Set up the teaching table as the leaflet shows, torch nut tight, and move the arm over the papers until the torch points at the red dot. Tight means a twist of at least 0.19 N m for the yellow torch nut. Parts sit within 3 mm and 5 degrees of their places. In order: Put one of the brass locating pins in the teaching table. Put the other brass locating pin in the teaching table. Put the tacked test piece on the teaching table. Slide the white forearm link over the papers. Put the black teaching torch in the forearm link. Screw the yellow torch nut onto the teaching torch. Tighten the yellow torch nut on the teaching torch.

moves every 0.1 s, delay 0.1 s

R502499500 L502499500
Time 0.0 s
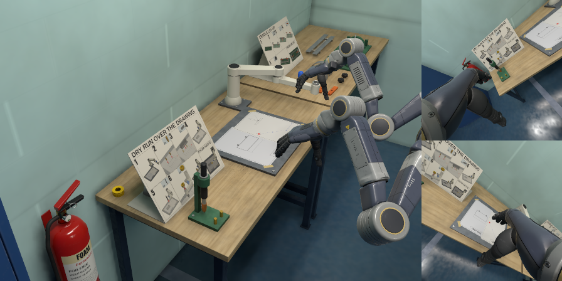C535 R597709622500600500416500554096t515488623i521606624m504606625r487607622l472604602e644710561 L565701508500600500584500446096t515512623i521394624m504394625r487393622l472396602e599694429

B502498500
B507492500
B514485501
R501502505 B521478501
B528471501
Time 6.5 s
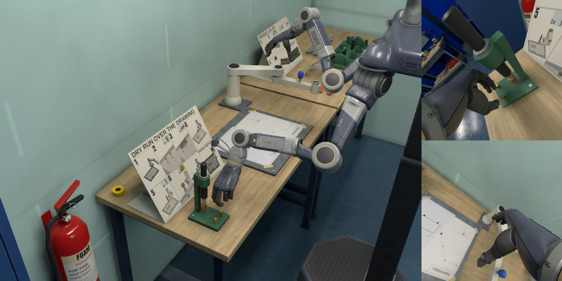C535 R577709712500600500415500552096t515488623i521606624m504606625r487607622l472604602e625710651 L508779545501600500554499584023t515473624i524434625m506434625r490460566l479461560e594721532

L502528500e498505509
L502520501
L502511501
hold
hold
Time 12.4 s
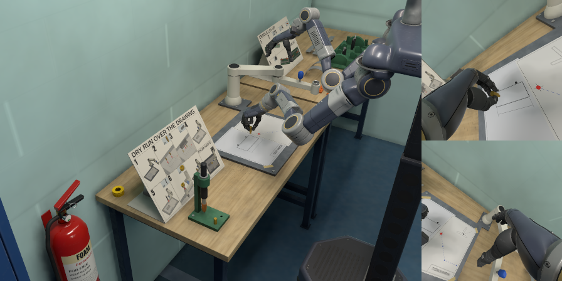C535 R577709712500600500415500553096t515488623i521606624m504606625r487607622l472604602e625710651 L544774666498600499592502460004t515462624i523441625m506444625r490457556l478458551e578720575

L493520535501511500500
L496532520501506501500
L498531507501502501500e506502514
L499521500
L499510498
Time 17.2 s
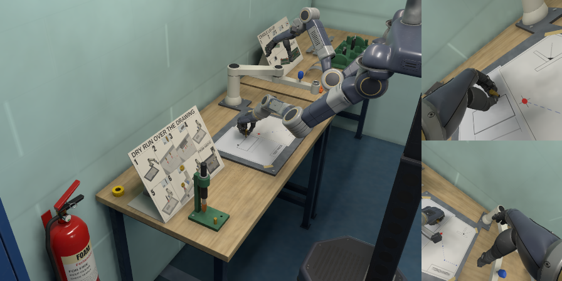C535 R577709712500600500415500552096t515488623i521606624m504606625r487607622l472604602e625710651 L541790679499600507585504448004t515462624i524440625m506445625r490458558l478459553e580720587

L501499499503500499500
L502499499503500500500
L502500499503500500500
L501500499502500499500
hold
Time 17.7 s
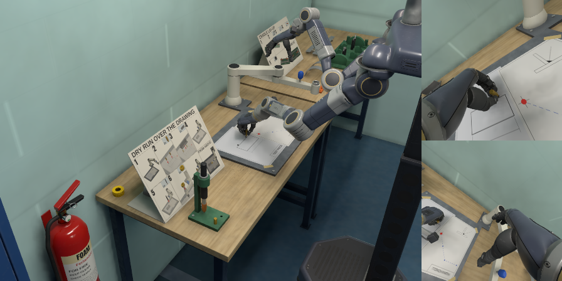C535 R577709712500600500415500552096t515488623i521606624m504606625r487607622l472604602e625710651 L541790679501599513585506448004t515462624i524440625m506445625r490458558l478459553e580721584

hold
hold
L501500499
L501501499498500500500
L501502499
L501503500
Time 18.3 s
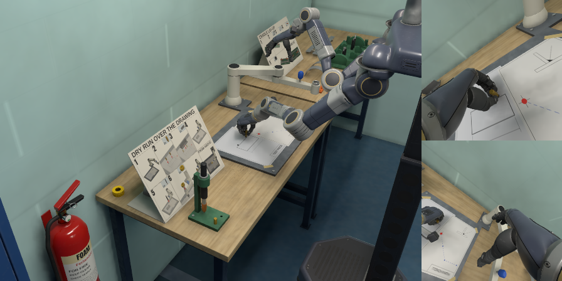C535 R577709712500600500415500552096t515488623i521606624m504606625r487607622l472604602e625710651 L541791679502599511585505448004t515462624i524440625m506445625r490458558l478459553e580721584

L502504500
L502504500
L501505499
L501505499e498498503
L501503500
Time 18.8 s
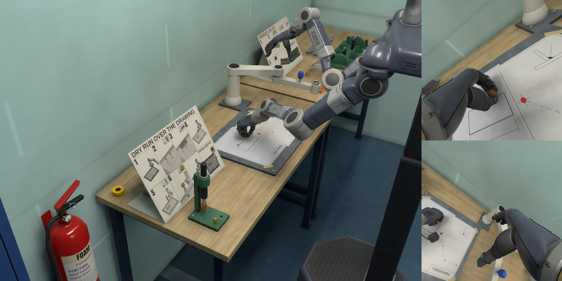C535 R577709712500600500415500552096t515488623i521606624m504606625r487607622l472604602e625710651 L541794679502599511585504448004t515462624i524440625m506445625r490458558l478459553e581721585

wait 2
Lt501496499
hold
L501500499
Lt501497499i499504499
Lt500499500i500501500
L501498499t500501500i500499500m500499500
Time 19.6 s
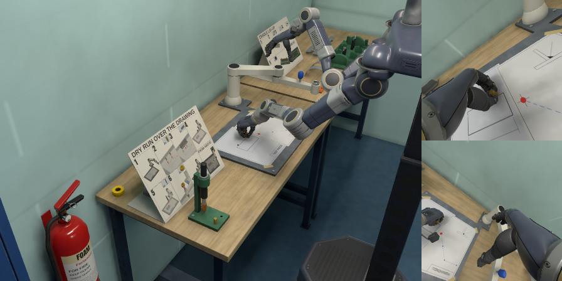C535 R578709712500600500415500552096t515488623i521606624m504606625r487607622l472604602e625710651 L541794679502599511585505448004t515462624i524440625m506446625r490458558l478459553e580721586

L501491499t500502500i500498500m500498500
L501482499t500504500i500497500m500496500
L502469496t500504500i500496500m500495500
L503461490500498500500t500508500i500494500m500491500r500500502l500501502
L505463476500493500500i500496500e496499476
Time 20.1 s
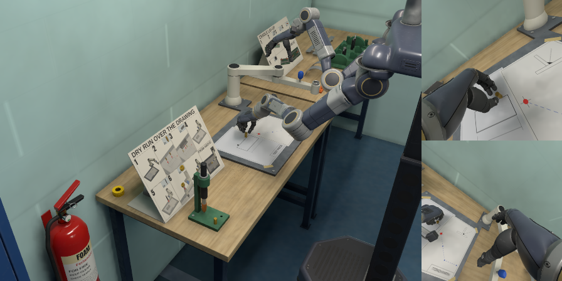C535 R577709712500600500415500552096t515488623i521606624m504606625r487607622l472604602e625710651 L541782677501599511586505449015t515468624i524435626m506440625r490458558l478459553e578720580

L508471462499489500500i500499500m500494501r500502506l500501505
L509483452499487499500
L510492448499486499500r500501505l501501504
L510497447498485499500r500500502l500500502e521514467
L509499447498485499500m501500500r500500502e522512469
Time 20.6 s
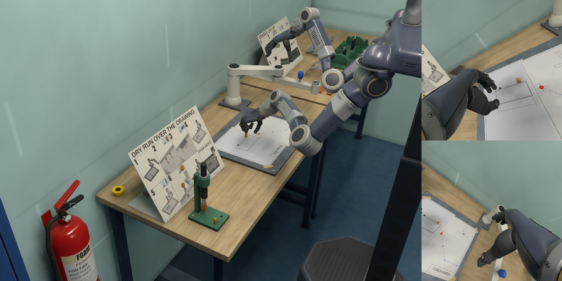C535 R577709712500600500415500552096t515488623i521606624m504606625r487607622l472604602e625710651 L544773655499599511595504469023t515472624i524434626m506434625r490460565l479461558e583726565

L507500447498485499500l500500501e525512470
L505500447498484499500e528511472
L503500447498484499500e529509474
L502500447499484498500e528506476
L500500446498484498500e526504477
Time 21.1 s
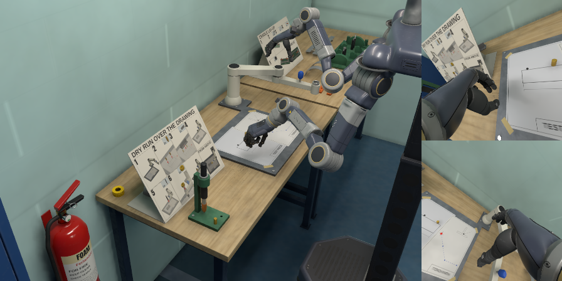C535 R577709712500600500415500552096t515488623i521606624m504606625r487607622l472604602e625710651 L546773626498600509600502497023t515472624i524434626m507434625r490460566l478461560e598732548

L498500446498484499500e523501478
L495500447498484499500e520499480
L493499448498484499500e517497482
L490499449498484499500e513496485
L487499449498484499500
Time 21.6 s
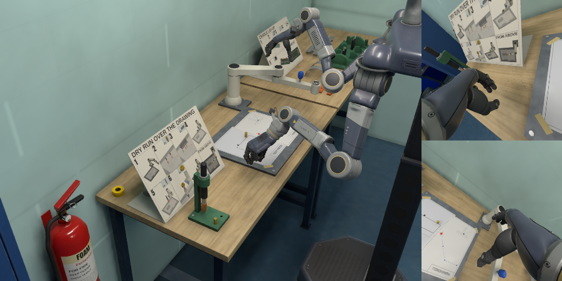C535 R577709712500600500415500552096t515488623i521606624m504606625r487607622l472604602e625710651 L543773598498600506596500527023t515472624i524434626m507434625r490460566l478461560e611732536

L483499450499484499500
L480499452499484499500
L476498454499485499500e493494495
L473498455498485499500e486492494
L471498457498485499500e482491496
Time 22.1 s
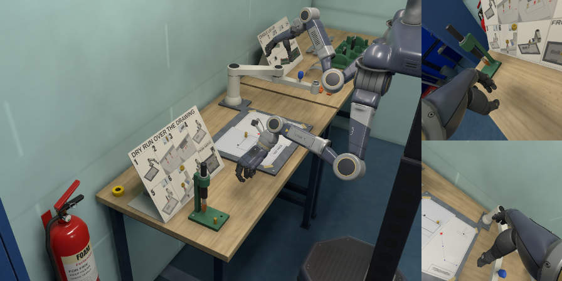C535 R577709712500600500415500552096t515488623i521606624m504606625r487607622l472604602e625710651 L531772571499600504584499554023t515472624i524434626m507434625r490460566l478461560e613730531

L470499459499485500500e479490497
L469498459499485500500e477488497
L469498459499486500500e475487499
L469500459499486500500e474486501
L470504460498486500500e473486503
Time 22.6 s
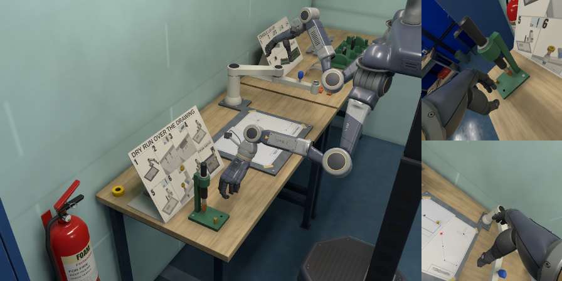C535 R577709712500600500415500552096t515488623i521606624m504606625r487607622l472604602e625710651 L513772548500600502566499575023t515472624i524434626m507434625r490460566l478461560e602724529

L475516467498488500500e476489507
L482527475499491500500e480494511
L491532486499495501500e488499511
L499531496
L502525501
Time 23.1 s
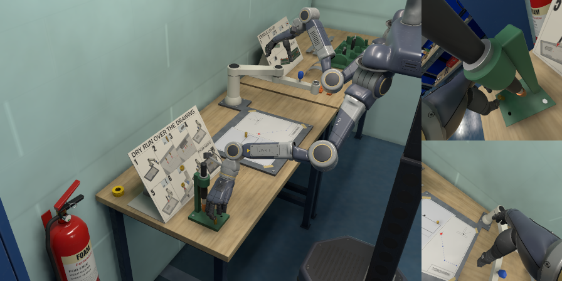C535 R577709712500600500415500552096t515488623i521606624m504606625r487607622l472604602e625710651 L502785534501600500552500585023t515472624i524434626m507434625r490460566l478461560e591719533

L503518501500500500500
L502509501
hold
hold
hold
L502499500
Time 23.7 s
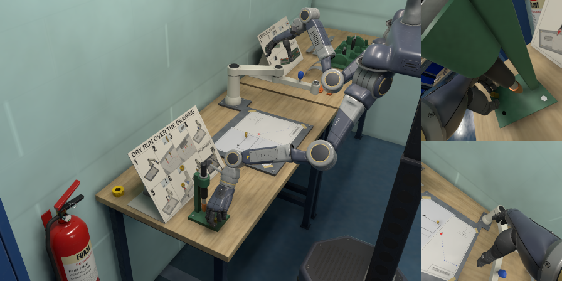C535 R577709712500600500415500552096t515488623i521606624m504606625r487607622l472604602e625710651 L502792535501600500553500585023t515472624i524434626m507434625r490460566l478461560e591721536

hold
L502499501
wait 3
L501498501500500501500t500496500i500506500m500506500
L500498501
Lt500496500i500506500m500506500
Lt500496501i500506500m500506500
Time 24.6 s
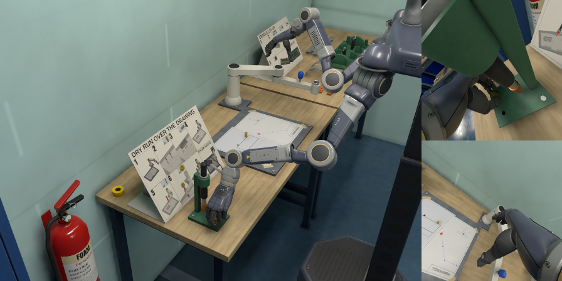C535 R577709712500600500415500552096t515488623i521606624m504606625r487607622l472604602e625710651 L502792535500600500553500585015t515469624i524439626m507439626r490460566l478461560e591721536

Lt500497500
Lt500496500
Lt500497499i499503499m499502499
Lt500493498i499504499m499504498r500499498l501500498
Lt500494498r500500497
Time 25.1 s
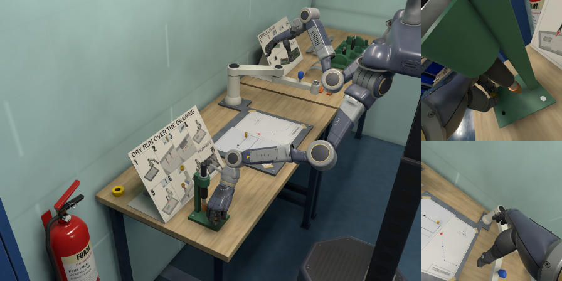C535 R577709712500600500415500552096t515488623i521606624m504606625r487607622l472604602e625710651 L502791535500600500552500585007t515466624i524444626m506443626r490460566l478461560e591721536

L501497500t500494498l501500497
L501493500r500500497
L502489500r500500497l500500497
L502484501i499504499m500504499r500500497
L502480500r500500497l500499498
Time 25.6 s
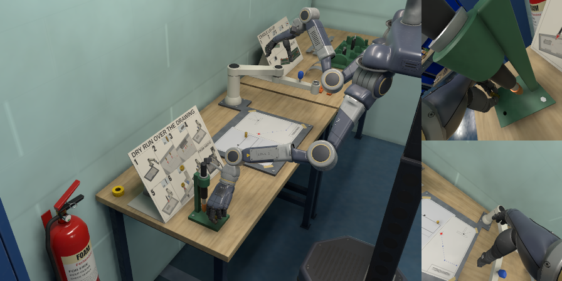C535 R577709712500600500415500552096t515488623i521606624m504606625r487607622l472604602e625710651 L502788535500600500552500585005t515465624i524445626m506444625r490460561l479461555e591721535

L501481501t500494498l500499498
L501484500r500499498
L501490500
hold
Lr499499499l500499499
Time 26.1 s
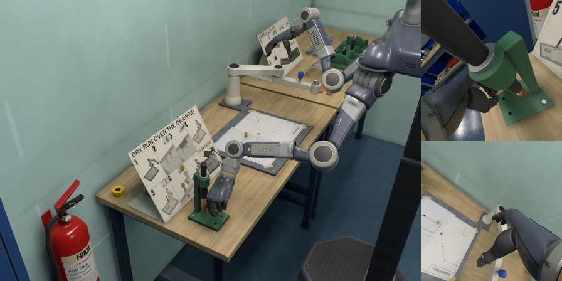C535 R577709712500600500415500552096t515488623i521606624m504606625r487607622l472604602e625710651 L502781535500600500552500585005t515465624i523445626m506445626r490459559l479460553e592720533

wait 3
L507498508500502501500
L513498517500505501500e510505497
L521497528500509501500e516509496
L527496538500512500500e520512498
L530496544500514500500e521514501
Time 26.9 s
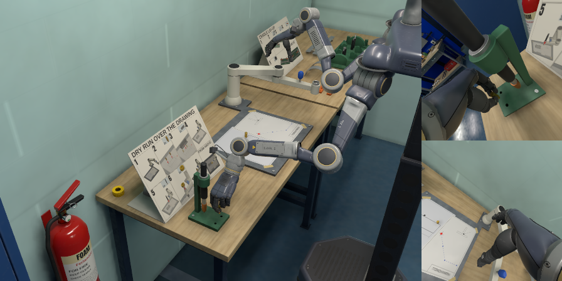C535 R577709712500600500415500552096t515488623i521606624m504606625r487607622l472604602e625710651 L507781542499600500559501581005t515465624i523445626m506445626r490458558l478459552e596723532

L530496546500515501500e519512503
L529496547500515501500e516510504
L527495548500515501500t499494499r500499499e512509505
L526496548500515500500e507508507
L525496548500515500500e503506507
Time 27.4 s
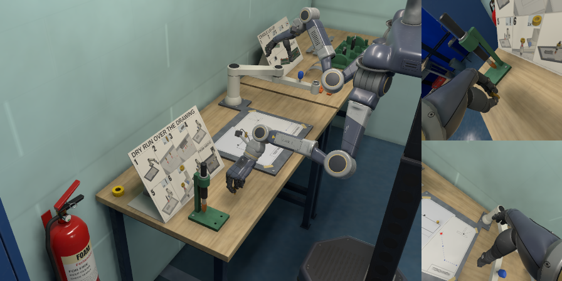C535 R577709712500600500415500552096t515488623i521606624m504606625r487607622l472604602e625710651 L522779567497600500579502562005t515465624i523445626m506445626r490458558l478459552e607729533

L523496550500515501500e499504508
L522495550500515501500t499496499i500502499m500502499r500500501l500500501e495503510
L520496552500515501500t500497499i500501499r500501502l501501502e490502512
L516496552500515501500t500498499m500501499r500501503l501501503
L513496553500516500500r500501503
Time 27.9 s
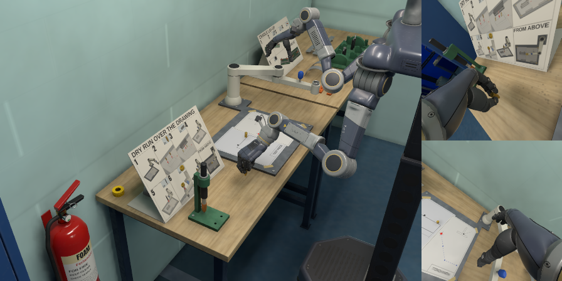C535 R577709712500600500415500552096t515488623i521606624m504606625r487607622l472604602e625710651 L534777594496600501593504537006t514465624i524445625m506444626r490458558l478459553e606732538

L509495553500516501500m500502499r500501503l500500502e477498520
L505495554500515501500t501494498i499502499m500503498r500500501e472495523
L501495554500515501500t501491498i499503499m500504498r500499498l500500499e470492526
L496496553500515501500r500500497l500499498e470490528
L492496552500515501500i499504499r500499497e470487530
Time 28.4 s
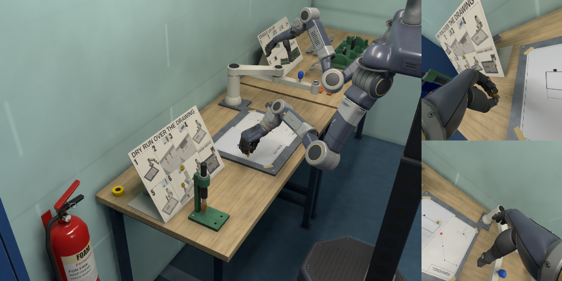C535 R577709712500600500415500552096t515488623i521606624m504606625r487607622l472604602e625710651 L538775623495600501599505509005t515465624i523445625m506444625r490459561l478460555e593730550

L490495553501514501500m500504498r500499497l500499498e471485532
L489496553501514501500t500493498l500499498e474484534
L489500552500514501500t500494498e479484536
L490505549500514501500i500503499m500503499e484485536
L493519537501510501500t500495499l501501500e493492529
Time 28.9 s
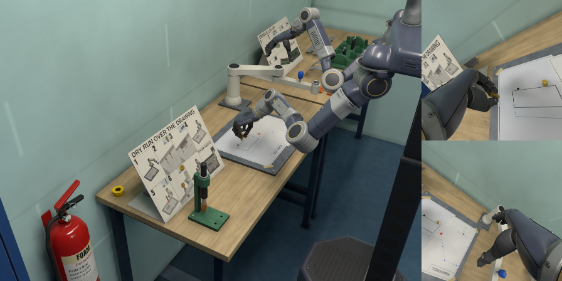C535 R577709712500600500415500553096t515488623i521606624m504606625r487607622l472604602e625710651 L533774652494600502598506482005t515465624i523445625m506444625r490458557l478458552e579722568

L496532522501506501500r500500501l501501501e501499522
L498531508e504503513
L499522500t500496499i499502499m500503499r500500502e504503507
L500511498501500501500t500497499i499501499m500502499l500500501
Lt500498499r500501502l500501502
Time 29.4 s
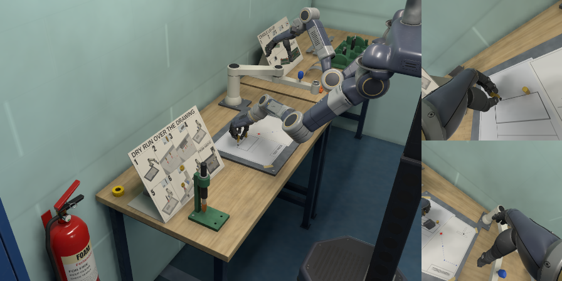C535 R577709712500600500415500552096t515488623i521606624m504606625r487607622l472604602e625710651 L530787664494600503596507471005t515465625i524445625m507444625r490458558l479459553e579721579

Li500501500m500501499r500501503l500501502
L501500499t500496499i500502500m500502499l501501502
Lt500492498i499504499m499504499r500500501l501500500
L500499499499500499500t500491497m499505498r500499498l500499498
L500499499499500498500t500492498l500499498
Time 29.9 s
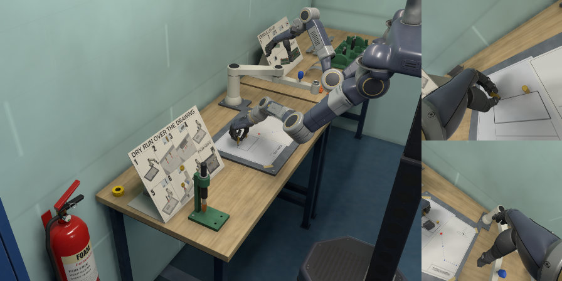C535 R577709712500600500415500552096t515488623i521606624m504606625r487607622l472604602e625710651 L530788664493600503596507471005t515465624i524445626m507444625r490459561l479460555e579721579

L501499499499500498500t500494498m500504498r500500497l500499498
L501499499499500498500r500500498
L500499499499500498500i500503499m500503499
L500499500498500498500t500494499r499500500
L501499500498500498500
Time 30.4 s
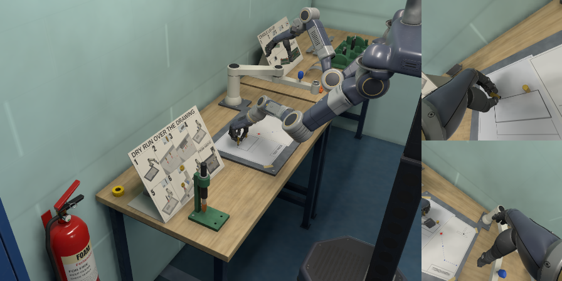C535 R577709712500600500415500552096t515488623i521606624m504606625r487607622l472604602e625710651 L530788663497600501596503471005t515465624i524445625m506445625r490458558l478459553e578720580

L501499500499500498500
Lt500495498i499502499l500500501
L501500499t500496499m500502499r500500501
Lt500497499i499501500r500500502l501501502
Lr500500503l501501502
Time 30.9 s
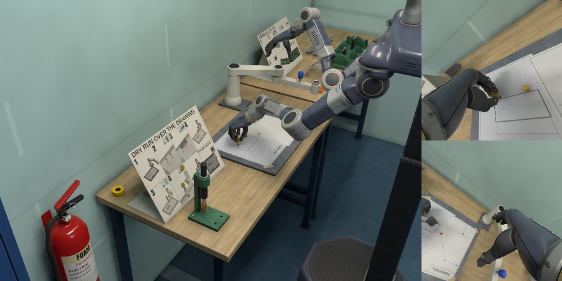C535 R577709712500600500415500552096t515488623i521606624m504606625r487607622l472604602e625710651 L530788663500600499596500471005t515465624i524445625m506444626r490458559l478459553e578720581

Ll501501502
Li500502499
Lt499498499r500501501l500500501
L502499500500500501500m500501499r500501502l500500501
L502500500500500502500i500501500l500500502
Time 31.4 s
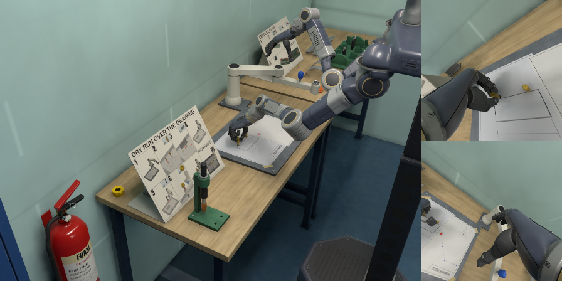C535 R577709712500600500415500552096t515488623i521606624m504606625r487607622l472604602e625710651 L530788663500600499596500471006t515466624i524445625m506444626r490459562l478460556e578720581

L502502500t501494499i500502500m500502499r500500501l501500501
L501503500t501492498i499503499m500504498r500499498l501500499
L501504500t501494499m500504499l501499498
L501505499t500496499m500503499r500500497l500500498
L501506499r500500498
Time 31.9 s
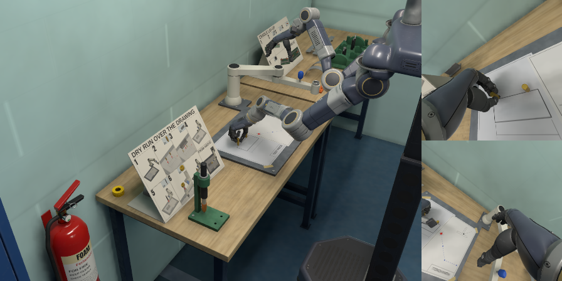C535 R578709712500600500415500552096t515488623i521606624m504606625r487607622l472604602e625710651 L530790663498600499596502471005t515465624i524445625m506444625r490459562l479460556e579720582

L501506499i500502499l500500499
hold
L502502499
Lt501496499r500500501
Lt501495499
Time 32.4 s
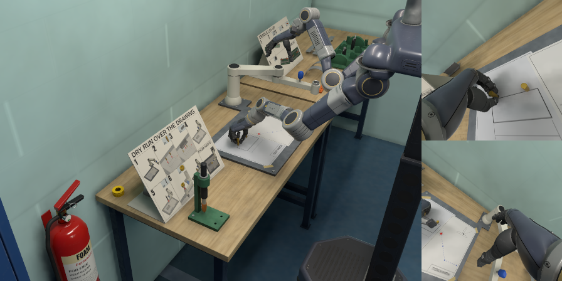C535 R577709712500600500415500552096t515488623i521606624m504606625r487607622l472604602e625710651 L530791663498600499596502471005t514465624i524445625m506445625r490459560l478460554e579720582

hold
hold
L501498499
L501494499
Lt501496499m500502500l501500501
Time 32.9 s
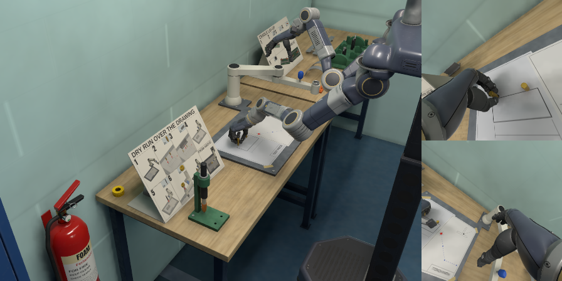C535 R577709712500600500415500552096t515488623i521606624m504606625r487607622l472604602e625710651 L530791663498600499596501471005t515465625i524445625m506445625r490459561l478460554e579720582

L501497500i499502500m500501500
Lt501497499r500500501
Li499501500l500501501
L501499500501500500500t500498499r500500502l500501502
L501499499505500501500
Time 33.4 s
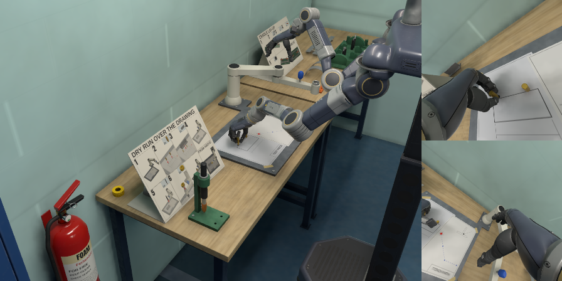C535 R577709712500600500415500552096t515488623i521606624m504606625r487607622l472604602e625710651 L530790663498600499596501471006t515466625i524444626m506444626r490459562l479460556e579720582

L502500498509500502500
L502501498r500500501
L501501499t500496499i500502499
L501502500501500500500t500495499m500502499r500500499
L501503500l500500499
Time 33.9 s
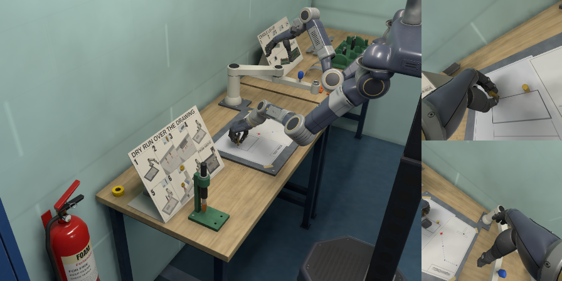C535 R577709712500600500415500552096t515488623i521606624m504606625r487607622l472604602e625710651 L530791663497600508596505471006t515466624i524445626m506445626r490459564l479461557e580723577

L501503499t501495499i499503499r500500498
L502503500r500500498l500499498
L502504500
L501504500t500496499i499502499
L501503499l501500500
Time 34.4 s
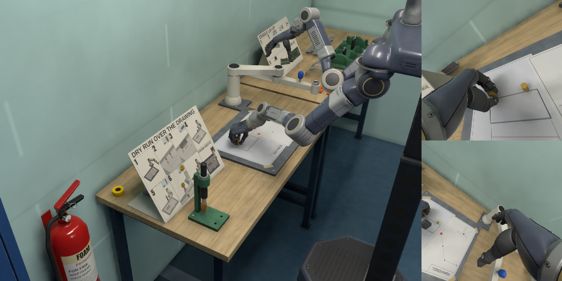C535 R577709712500600500415500552096t515488623i521606624m504606625r487607622l472604602e625710651 L530793663497600509596505472005t515465624i524445625m506445626r490459561l478460555e581723578

Lt500497499r500500501
Lt500496499
L501499500
Lt500495499i500503500r500500499
Lm500502499
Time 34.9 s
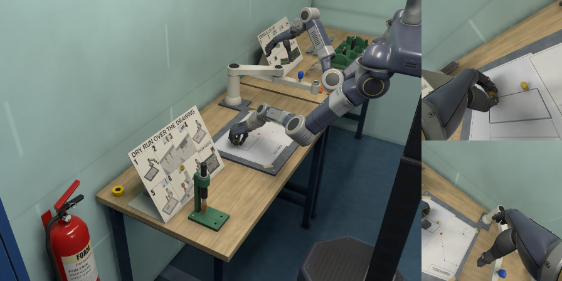C535 R577709712500600500415500552096t515488623i521606624m504606625r487607622l472604602e625710651 L530794663497600509596505472006t515465624i523444625m506445626r490459562l479460555e581724578

Lt500496499i500502499
Lt500499499i499501499m500501499r500500501
L501497500t500501500i499499500m500499500r500500501
L501490500t500502500i500497500m500498500e495495499
L501480499t500503500i500496500m500496500
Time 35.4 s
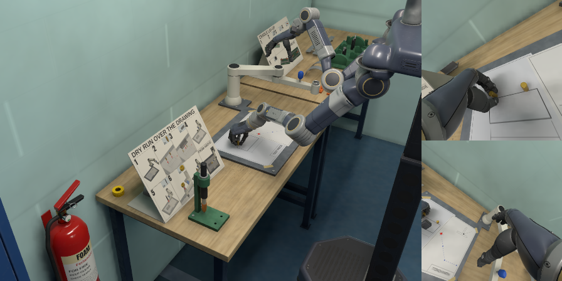C535 R577709712500600500415500552096t515488623i521606624m504606625r487607622l472604602e625710651 L530793663497600509596505471007t515467625i523444626m506444625r490459562l479460555e581723578

L503468496499502500500t500505500i500495500m500495500
L504458493499504500500t500511500i500488500m500487500r500500502l500500502
L506452489499508500500t500510500i500487500m500487500e490490477
L508450484499512500500m500490500e489487472
L510450480498515500500r500500502l500500502e490486469
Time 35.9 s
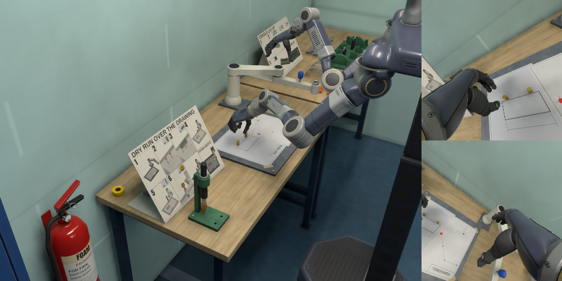C535 R578709712500600500415500552096t515488623i521606624m504606625r487607622l472604602e625710651 L532773660497600508593506463032t515477625i524430625m506430625r490459563l479460557e578720570

L510450479498517500500i500499500e491484469
L511451478498518500500e491481470
L511451477498518500500r500501501l500501501e491478471
L512451477498518499500e491475474
L512450478498518499500e492474476
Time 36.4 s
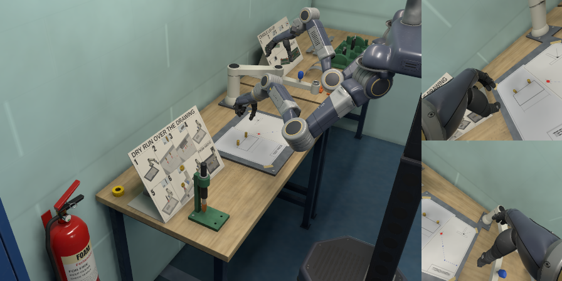C535 R577709712500600500415500552096t515488623i521606624m504606625r487607622l472604602e625710651 L537746648498600506577505436036t515479624i524428625m506428625r490460566l478461559e573711553

L511450478498518500500e493473478
L511450478498517500500
L512450478498517500500
L512451478498518499500
L511452479498518499500e496474487
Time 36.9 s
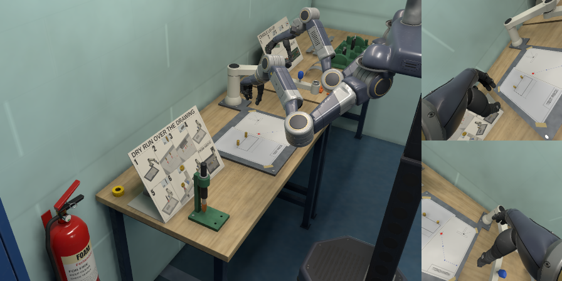C535 R577709712500600500415500552096t515488623i521606624m504606625r487607622l472604602e625710651 L542720635499600502552502415036t515479624i524428625m506428625r490460566l478461559e570698540

L510455481498516500500e496475490
L508466486499512500500e497481495
L506477491499508499500
L503488496
hold
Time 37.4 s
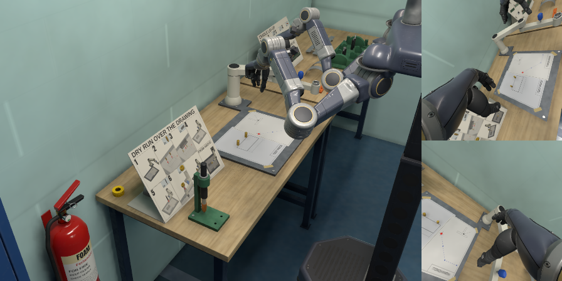C535 R577709712500600500415500552096t515488623i521606624m504606625r487607622l472604602e625710651 L546702627500600500532500405036t515479624i524428625m506428625r490460566l478461559e569687535

hold
L502499500
hold
B502504497
B506511492
B510519485
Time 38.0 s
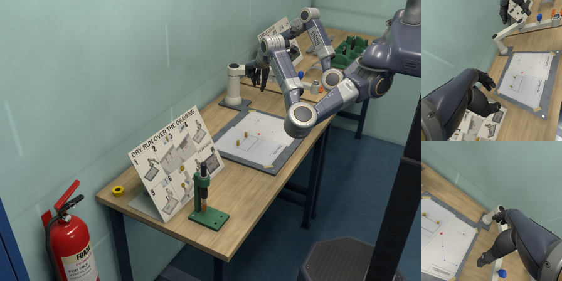C535 R578709712500600500415500553096t515488623i521606624m504606625r487607622l472604602e625710651 L546702627500600500532500405036t515479624i524428625m506428625r490460566l478461559e568687535

B514527480
B518534475
B522540470
B525546465
B527551462
